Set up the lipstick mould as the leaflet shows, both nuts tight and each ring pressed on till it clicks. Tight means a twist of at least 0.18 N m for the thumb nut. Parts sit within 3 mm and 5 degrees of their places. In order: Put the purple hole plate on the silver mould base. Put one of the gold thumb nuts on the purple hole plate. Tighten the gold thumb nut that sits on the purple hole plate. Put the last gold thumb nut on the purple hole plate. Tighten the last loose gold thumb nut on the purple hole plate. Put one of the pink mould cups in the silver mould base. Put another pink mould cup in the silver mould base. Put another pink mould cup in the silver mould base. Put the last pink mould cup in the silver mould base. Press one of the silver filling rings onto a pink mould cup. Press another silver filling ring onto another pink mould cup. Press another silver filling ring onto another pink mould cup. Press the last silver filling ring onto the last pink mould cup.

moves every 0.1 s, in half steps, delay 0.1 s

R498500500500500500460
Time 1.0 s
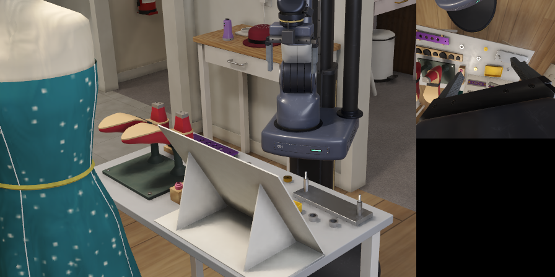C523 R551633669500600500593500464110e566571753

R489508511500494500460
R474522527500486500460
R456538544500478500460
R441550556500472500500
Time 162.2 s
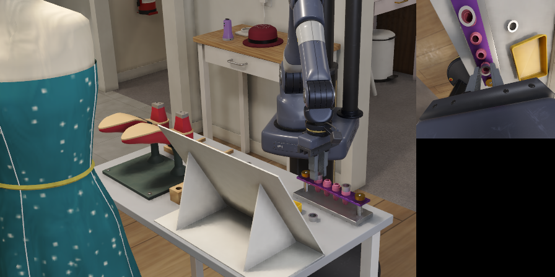C523 R564697634500600500422500437023e564586700

R498488500
R498486500
R500490500
hold
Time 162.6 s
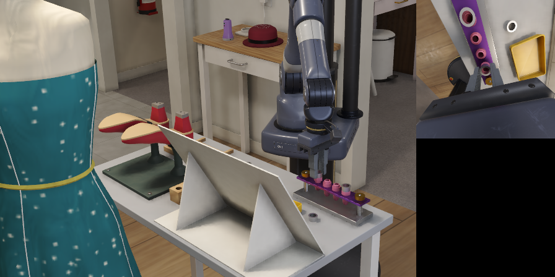C523 R563695634500600500422500437023e564586701

hold
hold
R498508502
R498514502
R498512502
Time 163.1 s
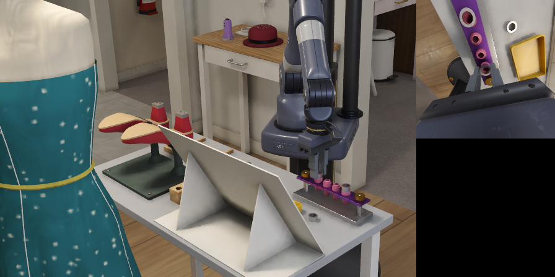C523 R564696634500600500422500437023e564586701

hold
R498502502
hold
R498502502500500500517
hold
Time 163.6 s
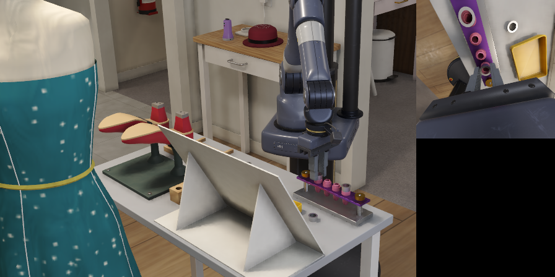C523 R564697634500600500422500437024e564586700

hold
hold
R498494502
R497476506
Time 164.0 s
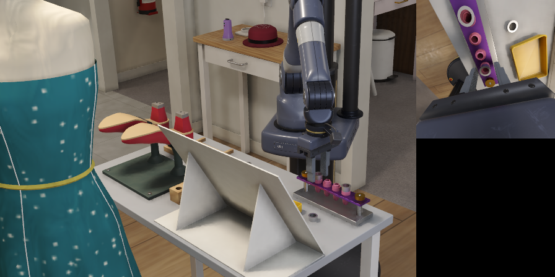C523 R563697634500600500422500437040e564586700

R489458513
R471460537
R452476561
R439492576
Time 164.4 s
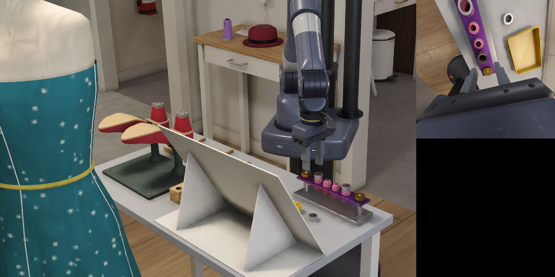C523 R559690639500600500422500437040e563582706

R435504581
R435512581
R439514576
R435512579
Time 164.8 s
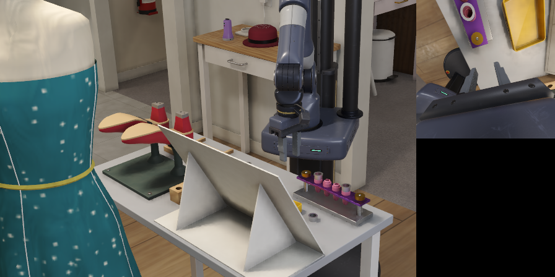C523 R545692657501600500422500437040e559577717

R433510579
R435512581
R440514582
R442514582
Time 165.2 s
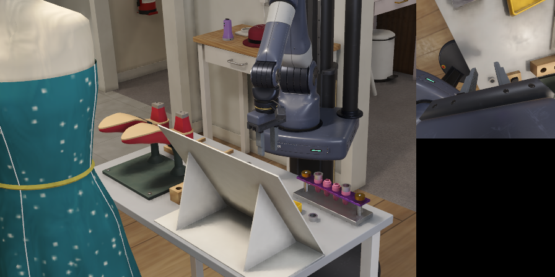C523 R531695674501600500422500437040e555575726

R443518578
R452532561
R464544540
R480538518
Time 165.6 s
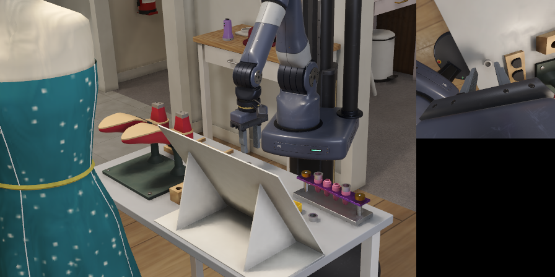C523 R520700689501600499422500437040e551574731

R494524505
R500510500
hold
hold
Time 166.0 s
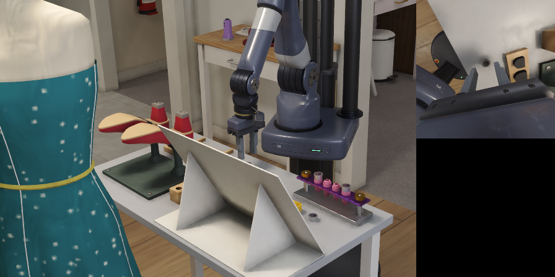C523 R519705690500600500422500437040e547576727

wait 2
R500518498
R502538496
R502542498
R500534502
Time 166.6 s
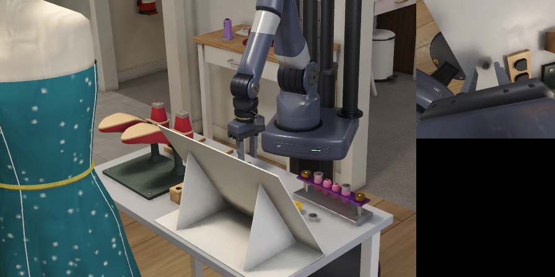C523 R519709690500600500422500437040e545577724

R500518502
R500506502
hold
hold
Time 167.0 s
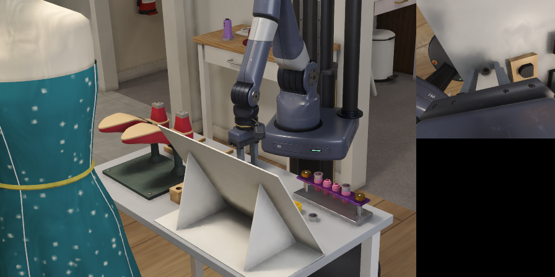C523 R519714690500600500422500437040e542579720

R500498500500500500460
hold
hold
hold
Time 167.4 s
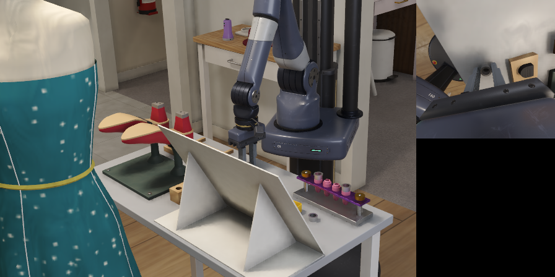C523 R519714690500600500422500437024e542579720

hold
hold
R498496502
R498480502
R498460502
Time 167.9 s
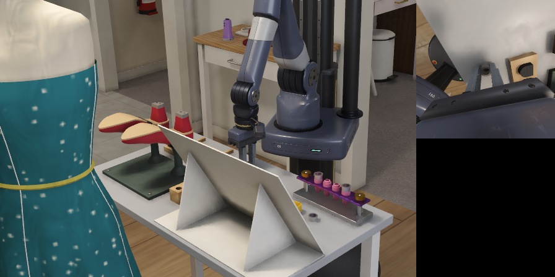C523 R519713690500600500422500437023e542579720

R498454502
R500460500
R500476500
hold
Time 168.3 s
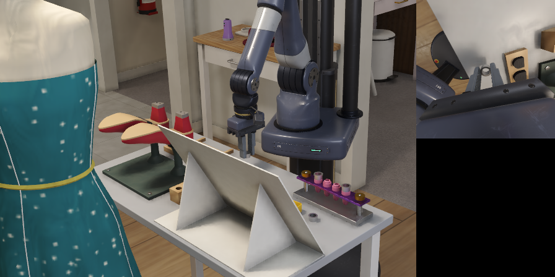C523 R519704690500600500422500437023e547576727

hold
R500500500
R504498498
R516492480
R532486461
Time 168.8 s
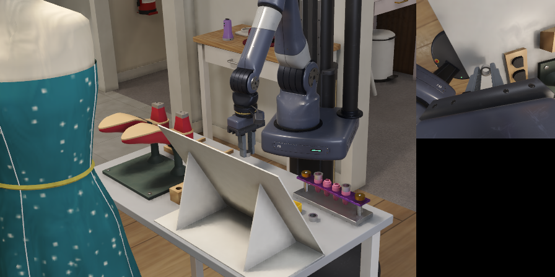C523 R519704690500600500422500437023e548575728

R547484441
R557482428
R561482424
R561482424
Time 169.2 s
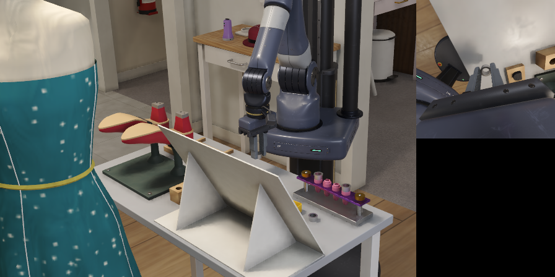C523 R528700678500600500422500437023e552576724

R563482424
R565480425
R565476421
R563476420
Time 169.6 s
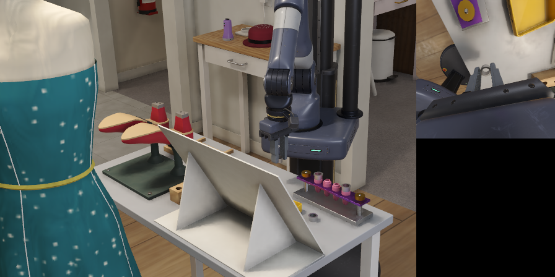C523 R542696661500600500422500437023e557577718

R561478422
R563480424
R565480423
R561480426
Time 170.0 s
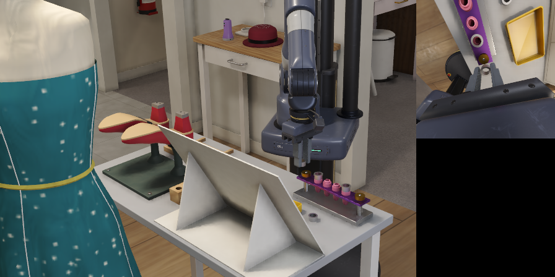C523 R556692643500600500422500437023e562581709

R550490437
R540504452
R523516472
R509522487
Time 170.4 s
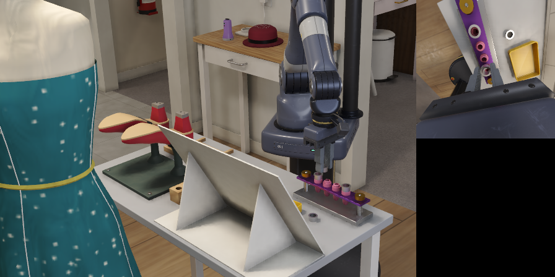C523 R568690629500600501422500437023e566586700

R502518498
R500510502
hold
hold
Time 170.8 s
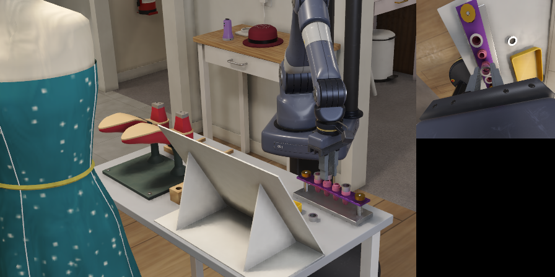C523 R569694627500600500422500437023e567588697

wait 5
R498498502
hold
hold
R498504504
R498508504
R498510504
